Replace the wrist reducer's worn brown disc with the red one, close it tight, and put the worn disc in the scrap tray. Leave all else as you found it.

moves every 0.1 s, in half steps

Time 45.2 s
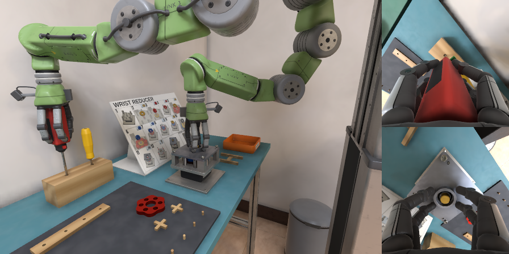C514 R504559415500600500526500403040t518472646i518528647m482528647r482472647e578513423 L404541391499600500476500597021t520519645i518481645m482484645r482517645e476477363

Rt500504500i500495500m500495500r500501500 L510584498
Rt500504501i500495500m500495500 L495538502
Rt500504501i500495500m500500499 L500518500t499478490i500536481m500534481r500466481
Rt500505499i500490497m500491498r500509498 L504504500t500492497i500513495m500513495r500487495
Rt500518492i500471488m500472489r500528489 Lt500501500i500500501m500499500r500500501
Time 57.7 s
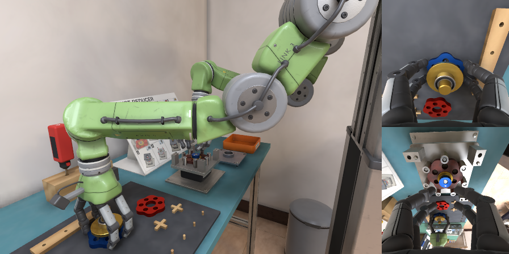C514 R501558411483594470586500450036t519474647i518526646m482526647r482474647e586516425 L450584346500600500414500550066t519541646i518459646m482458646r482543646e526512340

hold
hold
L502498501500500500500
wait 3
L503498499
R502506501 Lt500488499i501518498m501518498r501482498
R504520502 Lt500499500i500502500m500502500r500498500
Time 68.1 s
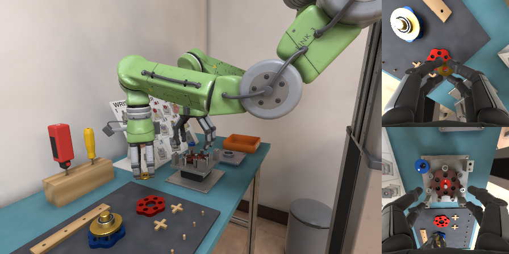C514 R502555413500600500587500450088t519448647i518552647m482552647r482448647e576511423 L467563376501600500482500598006t519509646i518487647m482488647r482511648e535507341

L512576472
L517562485
L517546492
L510528496
L507512499
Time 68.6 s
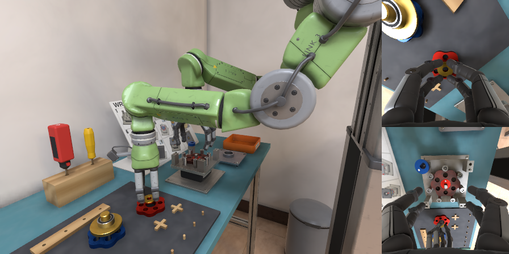C514 R502555413500600499587500450088t519448647i518552647m482552647r482448647e576511423 L470578372501600500483500598006t519509646i518487647m482488647r482511648e539510339

L504502500
hold
hold
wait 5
R504498500
hold
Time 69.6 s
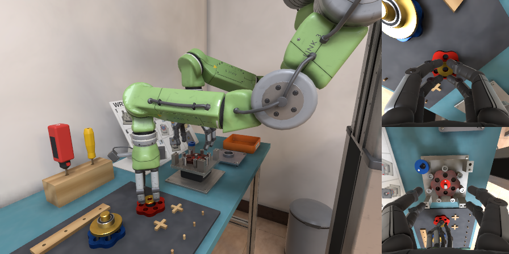C514 R502555413500600499587500450088t519448647i518552647m482552647r482448647e576511423 L470578372500600500483500598006t519509646i518487647m482488647r482511648e540510339

hold
R502500501
hold
R502502501
R503518499 L501502498
R503538499500502500500 L501504498500502500500
R503552499 L501508498
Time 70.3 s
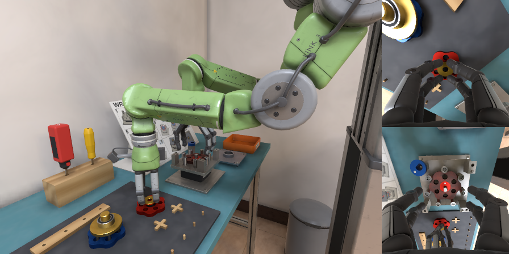C514 R502561413500600499586499449088t519448647i518552647m482552647r482448647e577512423 L470579371500600500483500599006t519509646i518487647m482488647r482511648e540511339

R500554500 L501510498
R502542501 L503510499
R502526501t500505500i500497500m500497500r500503500 L502506501
R504512500t500507500i500495500m500495500r500505500 L502502501499500502500
R503504499m500495500
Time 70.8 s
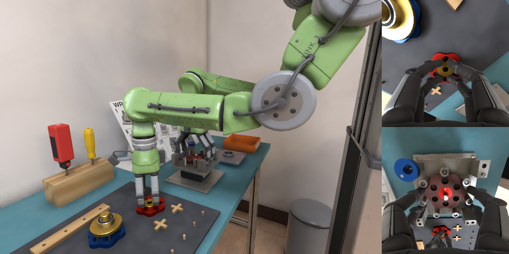C514 R502569413500600499586499449081t519452647i518550647m482550647r482450647e578515423 L470581371500600500483500599006t519509646i518488647m482488647r482511648e540511339

Rt500502500i500495500m500495500r500505500
Rt500496500i500499500m500495500r500505500
R502500501m500495500r500505500
Rm500495500r500505500
Ri500501500m500495500r500505500
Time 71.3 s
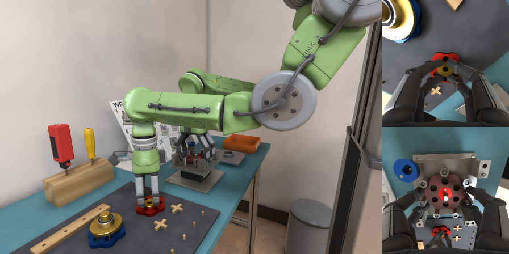C514 R502569413500600499586499449082t519450647i518548647m482542647r482458647e578515423 L470581371500600500483500599006t519509646i518488647m482488647r482511648e540511339

Rm500495500r500505500
Rm500495500r500505500
Rm500495500r500505500
Rm500495500r500505500
Rm500495500r500505500
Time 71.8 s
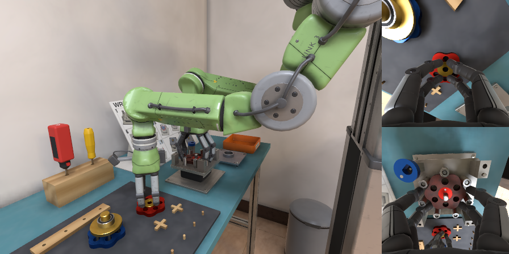C514 R502569413500600499586500449083t519449647i518549647m482535647r482466647e578515423 L470581371500600500483500599006t519509646i518488647m482488647r482511648e540511339

Rm500495500r500505500
Rt500505500i500497500m500497499r500503499
Rt500511500i500488500m500489498r500511498
Rt500516499i500480498m500481495r500519495
Rt500515499i500478498m500479495r500521495
Rr500521495
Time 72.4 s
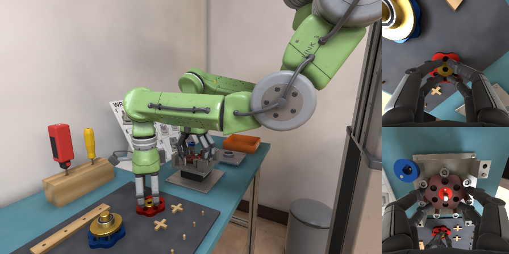C514 R502569413500600499586500449074t519455647i518545647m482533646r482467646e578515423 L470581371500600500483500599006t519509646i518488647m482488647r482511648e540511339

hold
hold
R503482499
R503466499
R501454498 Lt499496498i500511495m500509496r500489495
R502450501 Lt499504499i500501497m500500498r500500497
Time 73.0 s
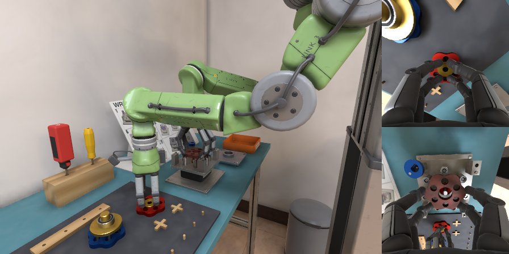C514 R502562413500600499586500449074t519455647i518545647m482533646r482468646e578514423 L470581371500600500483500599006t519509646i518488647m482488647r482511648e540511339

R503450508 Lt499509500i500495499m500494499r500507498
R509456519 Lt499509501i500493500m500493500r500507499
R521470548501510498500 Lt500507501m500493501r500507500
R533484575501520498500 Lm500496501r500504501
R542496596502524501500 L502494501t500507500i500493500m500492500r500507500
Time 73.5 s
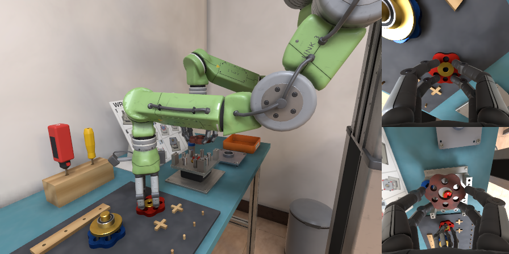C514 R507554425500600499581500442074t519455647i518545647m482533646r482468646e580511424 L470581371500600500483500599023t519520647i518481647m482481647r482519646e540511339

R543500603502524501500 L502488501t500511500i500488500m500488500r500512500
R546504606501522498500 L502488501t500515500i500484500m500484500r500516500
R547508605501522498500 L501490498t500517500i500482500m500482500r500518500
R550514604503524499500 Lt500517500i500482500m500482500r500518500
R553522601503524499500 L498498499t500516500i500483500m500483500r500517500
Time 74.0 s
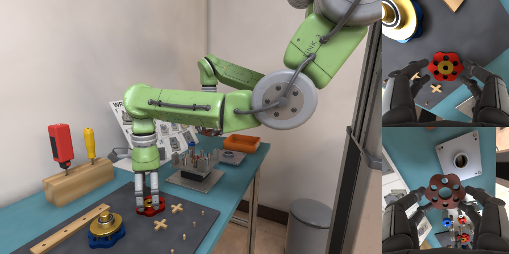C514 R519557452500600499567499426074t519455647i518545647m482533646r482468646e588512425 L470579371500600500483500599071t519544647i518457647m482457647r482543647e540511339

R554528597503524499500
R557534596503524499500 L498498499
R561534593503526499500
R569532588503526499500 L498498499
R579530579503526499500 Li500499500m500499500
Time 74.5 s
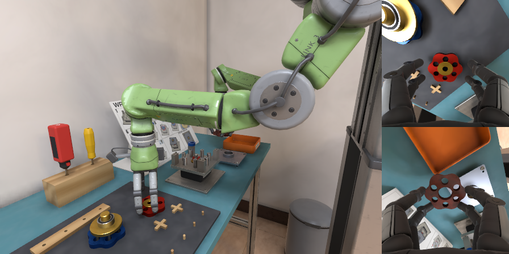C514 R534565476500600499549499413074t519455647i518545647m482533646r482468646e589513424 L469579371500600500483500599087t519552647i518449647m482449647r482551647e539511339

R587524572503526499500 L499500497
R592520559503524499500 L499500497
R592514550503522499500
R582510537503520499500 L498498499
R569508527503516499500
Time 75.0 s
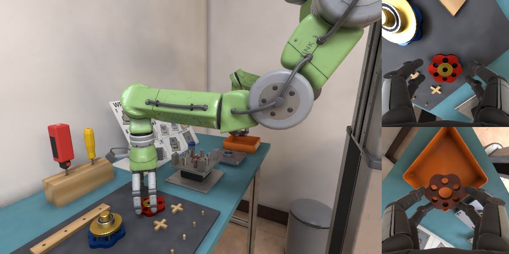C514 R556569490499600499531500405074t519455647i518545647m482533646r482468646e591514422 L468579371500600500483500599087t519552647i518448647m482448647r482551647e539511339

R549506518501512498500 L499500497
R532504511501508498500 L499500497
hold
R506500501
hold
hold
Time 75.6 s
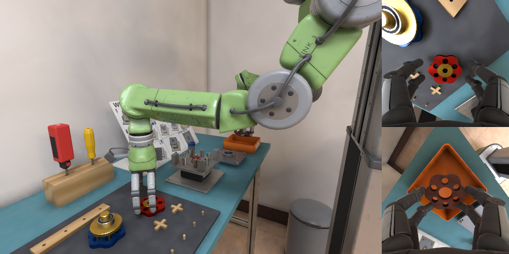C514 R562570492500600500526500404074t519455647i518545647m482533646r482468646e590514421 L468579371500600500483500599087t519552647i518448647m482448647r482551647e538511339

R501498498
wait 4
R501498498
hold
hold
R501498498 L501512498
L501522498
L501524498
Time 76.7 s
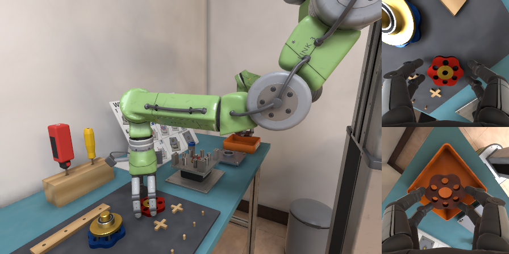C514 R562570492500600500526500404074t519455647i518545647m482533646r482468646e591514421 L468582371500600500483500599087t519552647i518448647m482448647r482551647e538511340

L501518498t500497500i500502500m500502500r500497500
L501510498t500495500i500504500m500505500r500495500
L501504498r500495500
Lt500497500i500504500m500505500r500495500
Li500504500m500505500r500494500
Lt500499500i500505500
Lt500498500i500505500m500499500r500499500
